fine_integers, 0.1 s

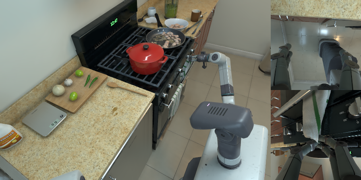R 470 -838 895, 81 -37 -45, 45 89 8, 0, tips 0 -1 145, 12 11 144, -12 7 149. L 429 331 1095, 0 0 -100, 0 -100 0, 126, tips 0 75 145, 12 -74 147, -12 -74 147. Camera 240 319 1732, 39 -56 -73, -86 -51 -6
46995,-83783,89484,5261,19811,-2168,0,0,-76,14513,1152,1104,14445,-1152,668,14909,42924,33054,109547,-31397,-6,35,12610,0,7513,14545,1151,-7404,14656,-1151,-7404,14655

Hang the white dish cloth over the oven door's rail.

43826,-83825,87182,5257,19878,-2209,0,0,1045,13903,1151,933,14406,-1152,-935,14200,42933,33042,109536,-31405,-6,23,12610,0,7514,14545,1152,-7404,14656,-1151,-7404,14655
